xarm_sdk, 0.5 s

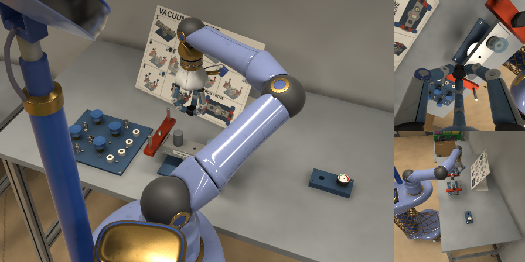R 508 9 192, 0 0 -100, -98 20 0, 24, tips 0 -20 146, 17 9 146, -18 10 146. Base. Camera -602 -137 1145, 73 9 -68, 13 -99 1
arm.set_servo_cartesian([508.1, 9.3, 192.2, -180.0, -0.2, -101.8])
arm.set_gripper_position(143)
arm.move_thumb(0.0, -20.1, 145.7)
arm.move_index(16.7, 9.5, 146.0)
arm.move_middle(-18.2, 9.6, 145.6)
base.move(0.0, 0.0, 0.0)

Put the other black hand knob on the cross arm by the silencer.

arm.set_servo_cartesian([494.5, 43.3, 190.4, -180.0, 0.1, -80.9])
arm.set_gripper_position(52)
arm.move_thumb(0.0, -12.7, 142.5)
arm.move_index(7.9, 3.3, 142.0)
arm.move_middle(-7.9, 4.1, 140.6)
